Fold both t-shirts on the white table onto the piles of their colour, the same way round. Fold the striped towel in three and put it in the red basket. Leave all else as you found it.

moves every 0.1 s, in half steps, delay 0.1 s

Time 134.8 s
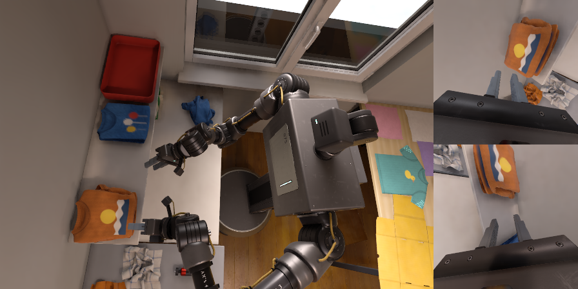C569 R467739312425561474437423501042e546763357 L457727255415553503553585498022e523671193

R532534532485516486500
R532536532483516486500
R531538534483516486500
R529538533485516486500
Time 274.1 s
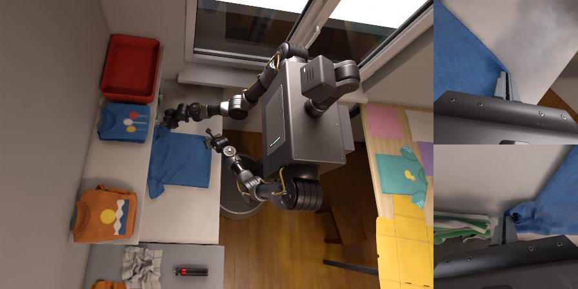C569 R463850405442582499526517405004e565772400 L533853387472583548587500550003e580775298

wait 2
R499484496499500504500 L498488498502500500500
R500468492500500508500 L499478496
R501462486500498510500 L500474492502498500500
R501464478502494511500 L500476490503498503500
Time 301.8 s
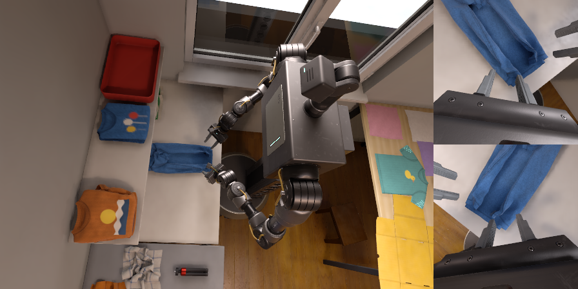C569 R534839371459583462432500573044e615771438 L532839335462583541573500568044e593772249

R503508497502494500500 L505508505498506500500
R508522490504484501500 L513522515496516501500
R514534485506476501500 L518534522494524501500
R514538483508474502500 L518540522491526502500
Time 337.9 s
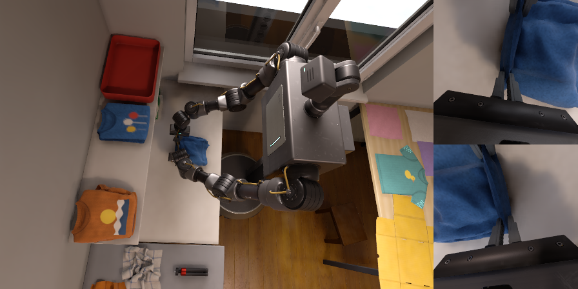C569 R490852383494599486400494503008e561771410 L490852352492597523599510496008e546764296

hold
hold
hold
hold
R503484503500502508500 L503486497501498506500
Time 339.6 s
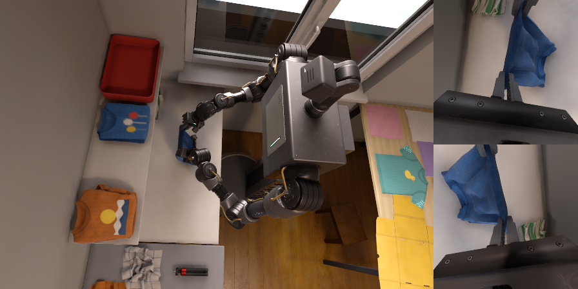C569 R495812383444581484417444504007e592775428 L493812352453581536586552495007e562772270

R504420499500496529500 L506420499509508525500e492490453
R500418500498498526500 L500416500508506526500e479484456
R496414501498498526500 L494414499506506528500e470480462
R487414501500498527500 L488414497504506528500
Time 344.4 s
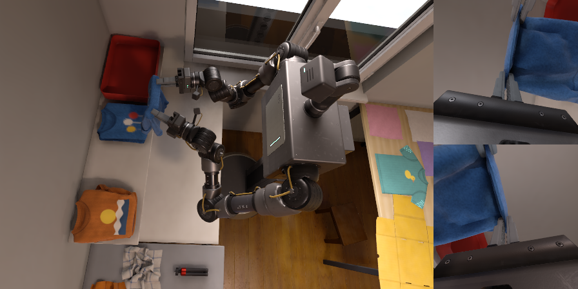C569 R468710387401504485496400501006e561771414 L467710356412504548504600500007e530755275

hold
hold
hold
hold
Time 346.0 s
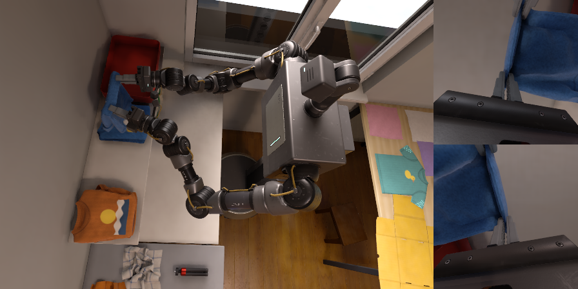C569 R428712389400500491501400500006e540757424 L427712358407500536500600500006e518743279

R420510502500502502500 L420508502502494502500
R422508501500502502500 L423510503500494502500
R428508502500502502500 L428510502500494502500
R438512502500502502500 L438512502500496502500
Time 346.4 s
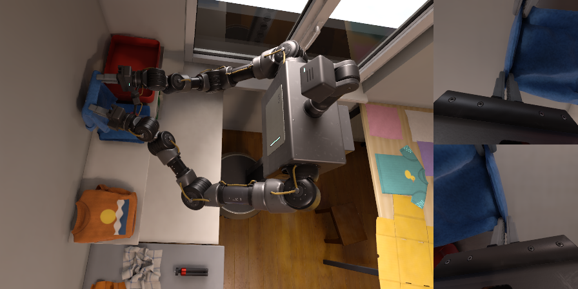C569 R411714390400498493502400500006e531750421 L410714358405498532498600500006e513736286

R455512500499502504500 L454512502500496502500
R469514499 L471514500500494502500
R488520499 L487518501
R498524500500500498500 L498526502
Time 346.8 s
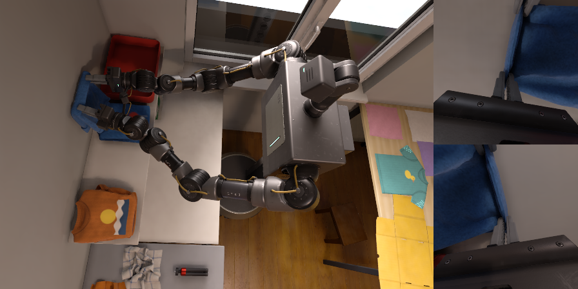C569 R401717390400496494504400500006e525745418 L400717359404497529497600500006e511731293

R502528500 L502530500500500498500
R502528498500500498500 L504528499501500496500
R515524499499500494500 L515520499499500494500
R529516498500500492500 L527514498500502492500
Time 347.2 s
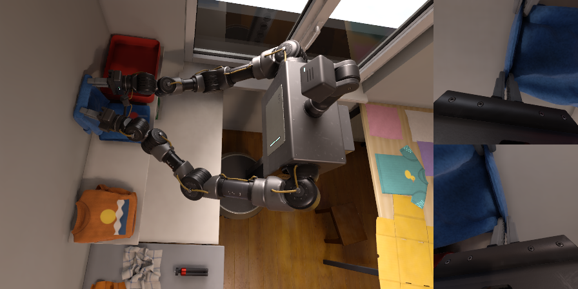C569 R402723390400498494502400500006e526747417 L401723359404499528499600500006e512732294

R544508498500500492500 L544510498500502492500
R552510497500500492500 L554510498500502492500
R554512498500500490500 L556514498500502490500
R554518498500500490500 L552518497500502490500
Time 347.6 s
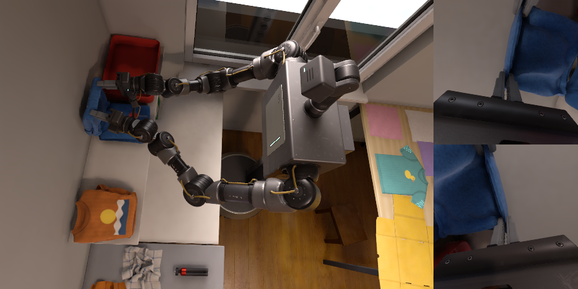C569 R411726390400505494495400500006e532751420 L410725358405505530506600500006e515738289

R549522499500498490500e534528506 L549522499498500489500
R548524498498498489500 L548524498499500487500
R546522498498500489500 L543522499501502488500
R539518499500500490500 L537520498500502490500
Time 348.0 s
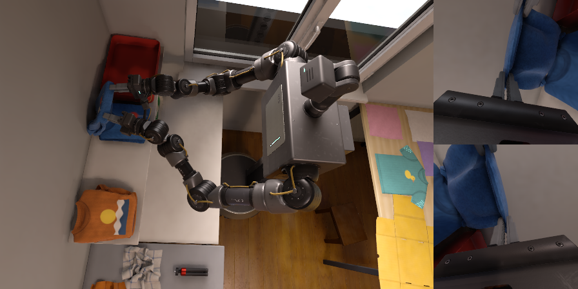C569 R422730389401513493487401501006e539757421 L421730358406514530514599499006e519744285

R521512499 L523510499
R506504499500500498500
hold
R498500500
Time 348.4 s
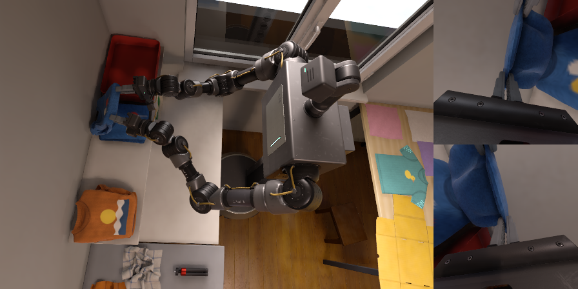C569 R426732389402517493483401500006e542759422 L425732358406517531518598499006e521747283

L500500500
hold
L502498498
R500498500 L502498498
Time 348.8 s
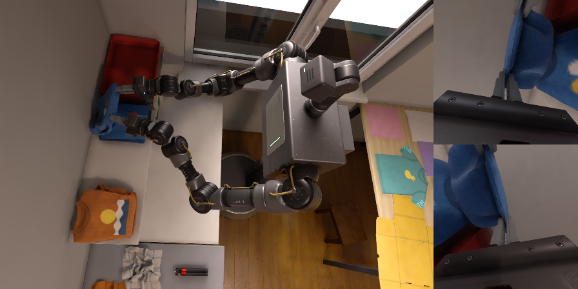C569 R426732389402517493483401500006e542759422 L425732358406517531517598499006e521747283

R500498500 L500500500500500498500
L500500500
hold
hold
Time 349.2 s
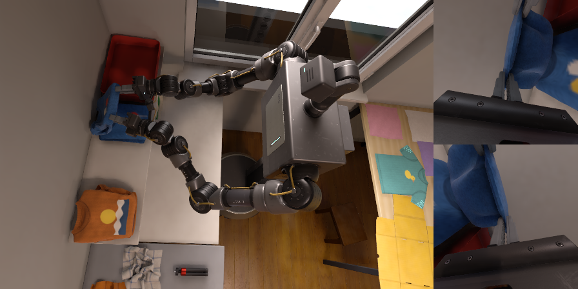C569 R426732389402517493483401500006e542759422 L425732358407518531518598499006e521747283

hold
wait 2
R515512499499500494500 L515512499499500496500
R531524497500500490500 L531524497500500492500
R544532498500500490500 L544532496498500489500
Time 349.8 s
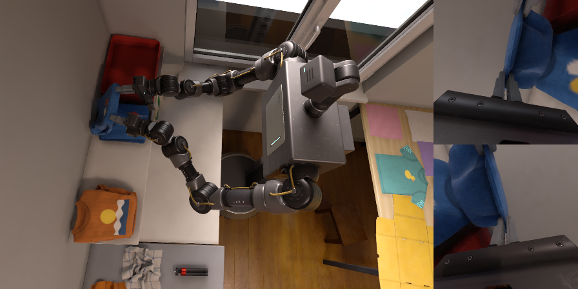C569 R427733389402519493481402501006e542760422 L426733358407519531519598499006e522747283

R548534496498500489500 L548536496498498489500
R546538496498500489500 L546538498501498488500
R544540498500500490500 L543542499501500488500
R541546499501500488500 L541546499499498487500
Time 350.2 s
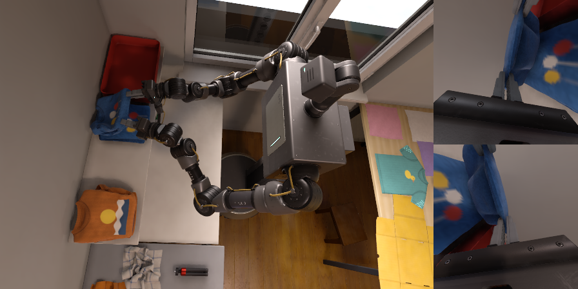C569 R437740388404526493474404501006e549764423 L436741357408526530527596499006e526752281

R539552499499502485500 L542550497497498487500
R537550498499502485490 L537550498499498485500
R533548497501500486500 L533548497499498485500
R525542497501500488500 L525540499499498487500
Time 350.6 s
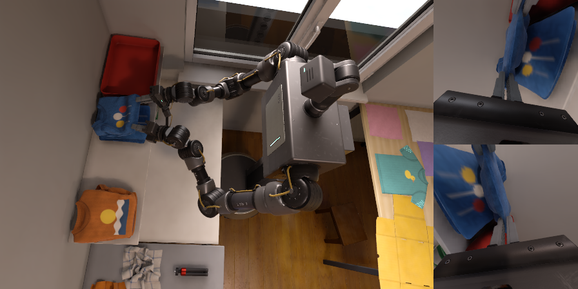C569 R445751388407535493465407502006e556767424 L444751357411536529537593498006e531756280

R518534500500500492500 L518536500498498491500
R515530499500500492500 L514530501500500492500
R511522498500500492500 L513524499499500494500
R506514499 L508512500499500496500
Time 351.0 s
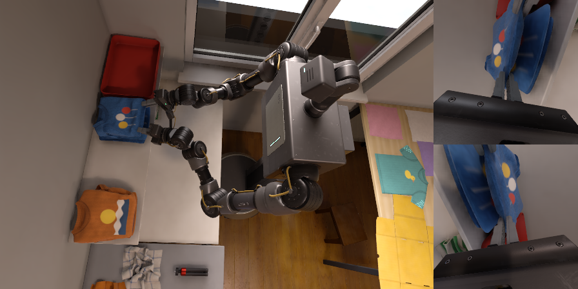C569 R450759388409542493458409501006e560769425 L449759357414542528543590498006e534758280

L502504498
R502500500
hold
hold
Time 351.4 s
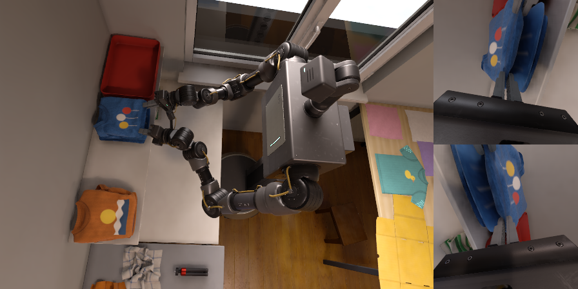C569 R451760388410544493456410501006e561769425 L450761356415544528545589498006e535759280

hold
R500500500
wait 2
R504502499 L504502501
R508504500 L508504500
R510506500 L510504500
R508504500 L510502500
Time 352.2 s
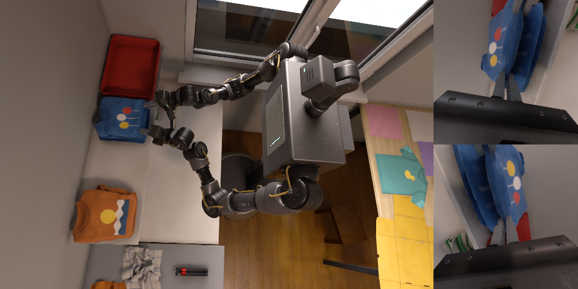C569 R451761388410544493456410501006e562769425 L450761356415544528545589498006e535759280

R506502499 L506502499
hold
hold
hold
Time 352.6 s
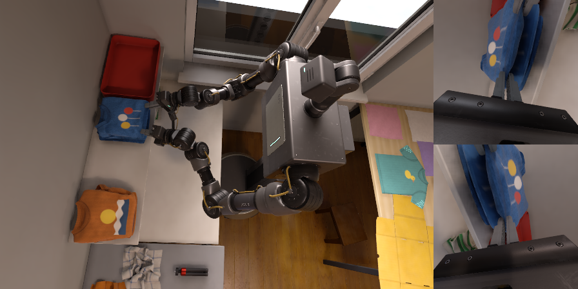C569 R453762388410544493456410501006e563770425 L451762356415544528545589498006e536759279

hold
hold
R500500500500500500516 L502500500500500500515
hold
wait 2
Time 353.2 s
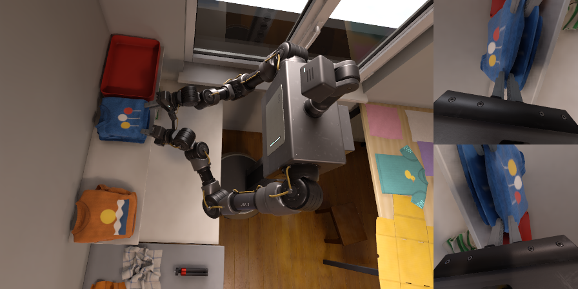C569 R452762388410544493456410501020e563770425 L452762356415544528545589498014e536759279

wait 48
R502500500
R514498501 L513498497
R529498500e520508500 L530498494
R541498499 L541498493
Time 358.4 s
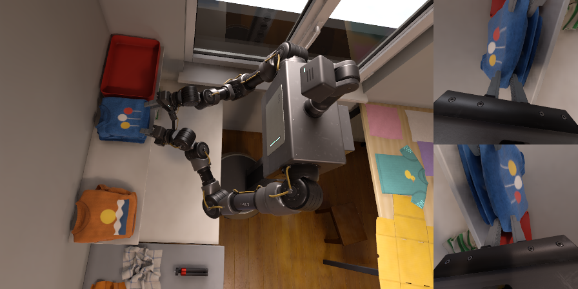C569 R453762388410544493456410502022e563770426 L453762356415544528545589498021e536759279

R548498498 L545498492
R549494503 L548494488502504498500
R550490505498498500500 L550490487504508499500
R551486509498496500500 L551484483504510499500
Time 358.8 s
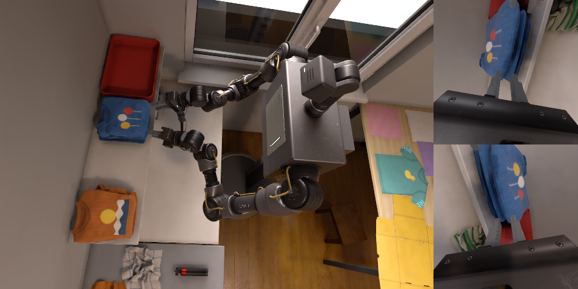C569 R463761388410544493456410501022e569772427 L462761354415544529545589498021e537760275

R553480512498496500500 L553482483504510499500
R551480511 L549480482505508497500
R541482509498498500500 L540482486505508497500
R523490505 L523490491502506498500
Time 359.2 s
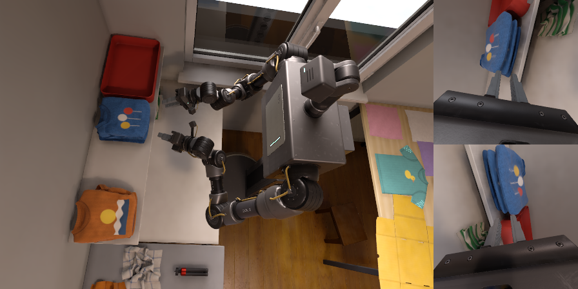C569 R474757390411544490456410502022e577773428 L473757351418544537546589498021e540761268

hold
hold
hold
hold
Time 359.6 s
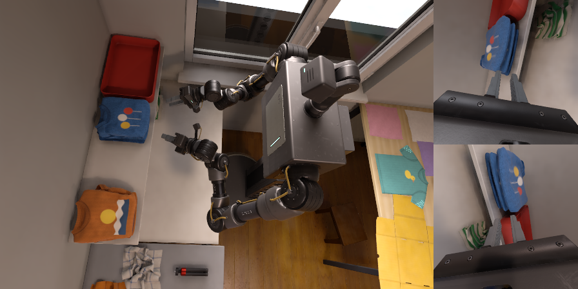C569 R477756391411544489456410502022e579774428 L476756349419544539547588498021e541762265

hold
L502500498
R500500500 L504508501505498497500
L506520499513494489500
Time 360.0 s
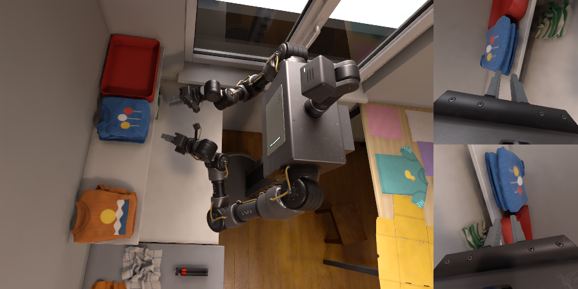C569 R477756391411544489456410502022e579774428 L476756349419544539547588498021e541762265

L513534499521486480500e541524507
L521550497529480472500e560534514
L530564496537476465500e575538513
L535580489540470460500e588540512
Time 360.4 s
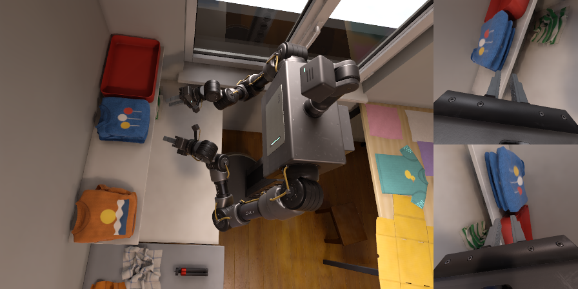C569 R477756391411544489456410502022e579773428 L479763349422549539558580515021e549766266

L543590483543464454500e599538516
L550598477542460452500e605532515
L557600474540458452500e608526514
L561598473537458453500e602518513
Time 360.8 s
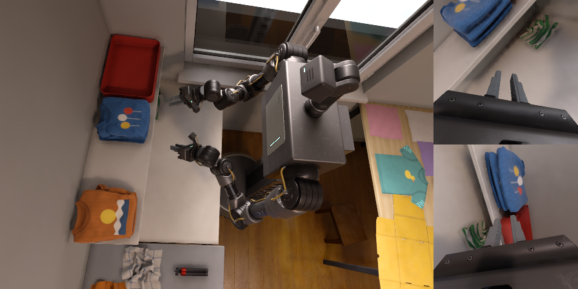C569 R477756391411544489456410502022e579774428 L488782346431562537571548552021e569774269

L564592471531460456500e594512511
L561578473525466463500e580506510
L552562477519472471500e566502507
L538544484513480480500e544498504
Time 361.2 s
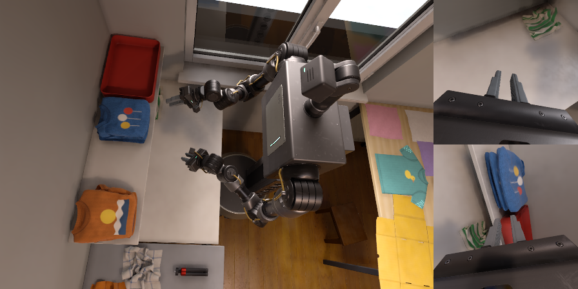C569 R477756391411544489456410502022e579774428 L501801340442574534561510579021e590777272

L523524491507490487500
L507508495501496494500
hold
hold
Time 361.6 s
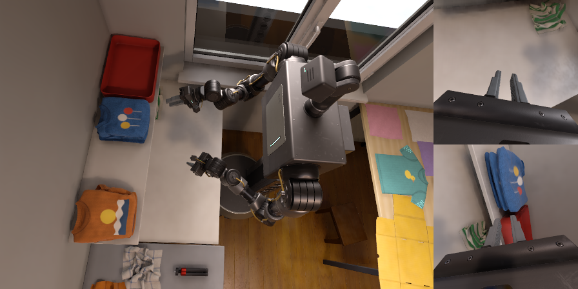C569 R477756391411544489456410502022e579774428 L506807337447578534553499585021e596777272

hold
hold
hold
R500502500
R502506500494502499500e505502503
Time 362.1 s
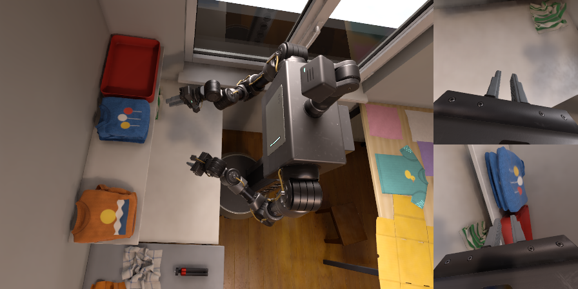C569 R477756391411544489456410502022e579774428 L506807337447578533553500585021e596777272

R504516501487506495500e513504497
R506526501479512491500e519504490
R510536502472516486500e523504487
R513548505467520482500e530506484
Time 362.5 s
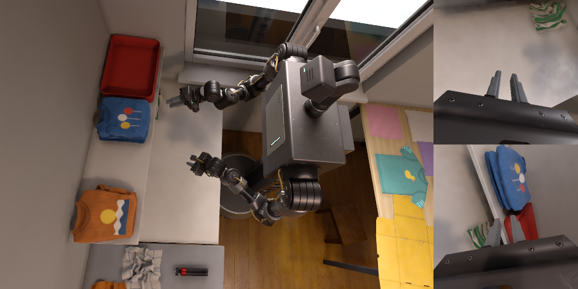C569 R478759391412546490453413512022e581774428 L506807337447578533553500585021e596777272

R517556506461526481500e535508481
R521566507456530478500e540508478
R526572510454534475500e544506477
R533576509455538473500e545504475
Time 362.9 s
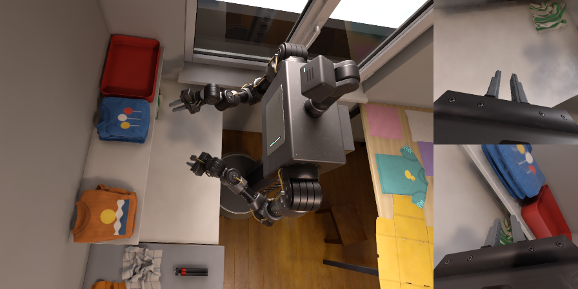C569 R481771392418556491447428544022e589776424 L506807337447578533553500585021e596777272

R539578509455540473500e546502476
R543580510455542471500e548502476
R547578511457542472500e546502476
R549574511461542473500e544500477
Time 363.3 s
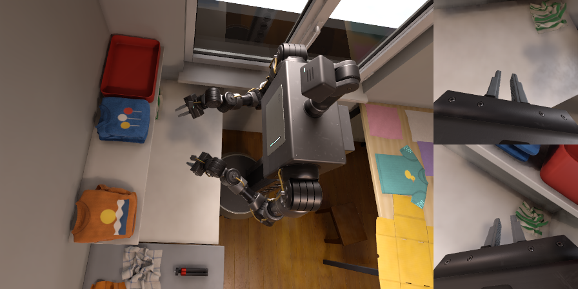C569 R489788394428569493454459579022e599777418 L506807337447578533553500585021e596777272

R549570509466540476500e539498480
R543558508472536479500e535496483
R539550507476530480500e528498486
R532536505483524486500e521498488
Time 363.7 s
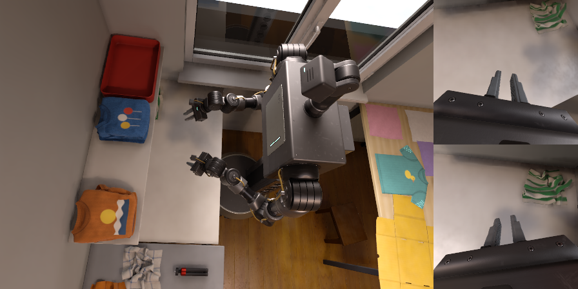C569 R499803396439579493475489596022e608776414 L506807337447578533553500585021e596777272

R524526503488516489500e516498491
R513514499493508494500e507498495
Re502500498
R500500500500502500500
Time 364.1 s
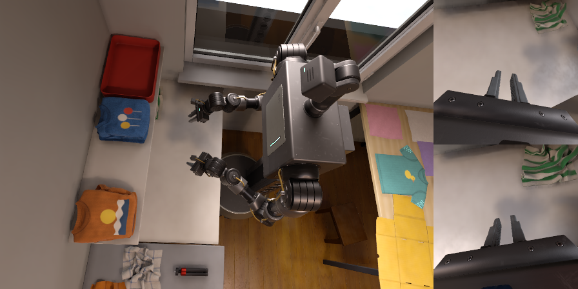C569 R505809397444583493487500599022e611776412 L506807337447578533553500585021e596777272

hold
hold
B501500498
B504500489
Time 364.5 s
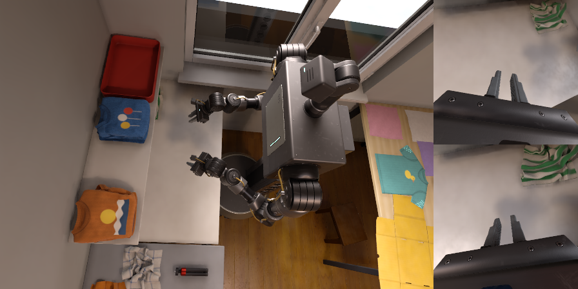C569 R505809397444583493488500599022e611776413 L506807337447578533553500585021e596777272

R500500500 B509500473
R500502502 L498502502 B515499457
B520499445
R497502503 L497502505 B523499437
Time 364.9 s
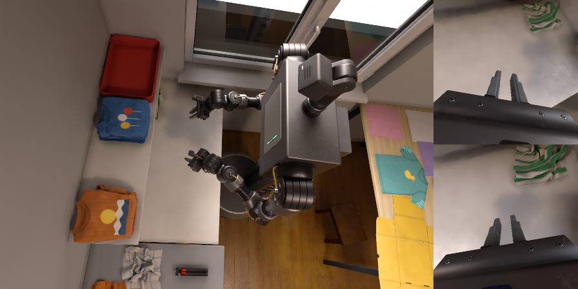C569 R506808405444583498496500600022e612776413 L503807345449578537559500580021e587777274

B525499432
R502500500 B524499433
L502498500 B523499436
B519499445
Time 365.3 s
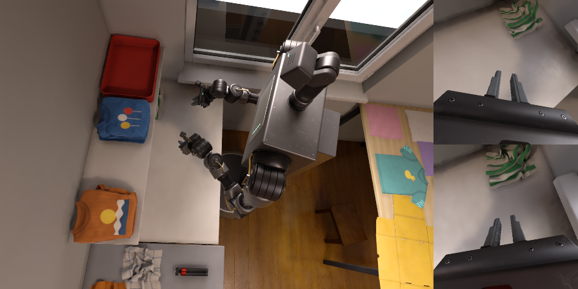C569 R509809426445583509515500599022e616776413 L494808369458578546574500567021e563777282

B515499458
R500500498 B509500475
L501498496 B504500491
R501496496 L501498494
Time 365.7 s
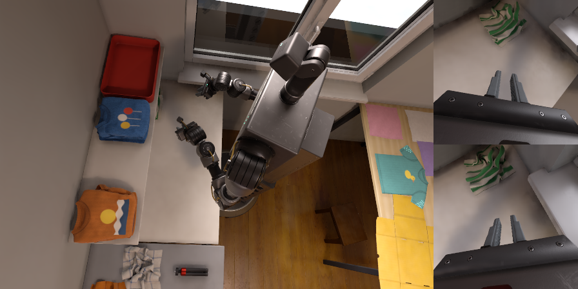C569 R514809440446583516528500596022e618776412 L492808385465578551582500557021e549777289

hold
hold
hold
hold
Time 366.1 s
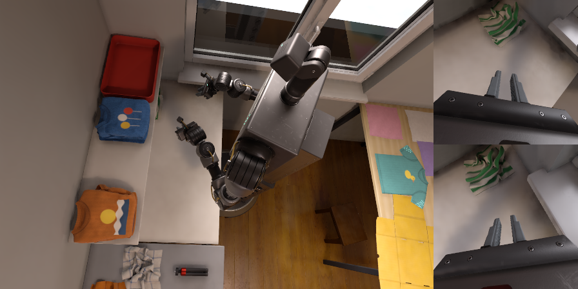C569 R514808439446583516528500596022e618776413 L492807384464578552582500557021e549777289

hold
hold
hold
R500510500e500510500 L500510500e500510500
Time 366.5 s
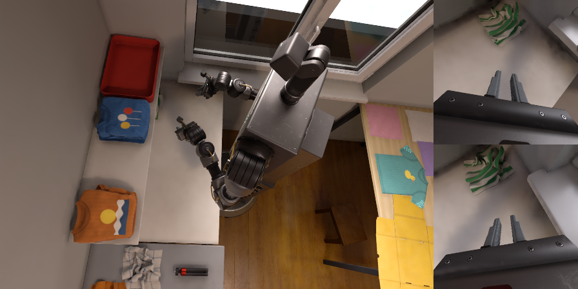C569 R514809440446583516528500596022e618776413 L492807384464578552582500557021e549777289

R500526500e500526500 L500526500e500526500
R500540500e500540500 L500540500e500540500
R500550500e500544498 L500550500e502544500
R500554500e502544498 L500554500e502544498
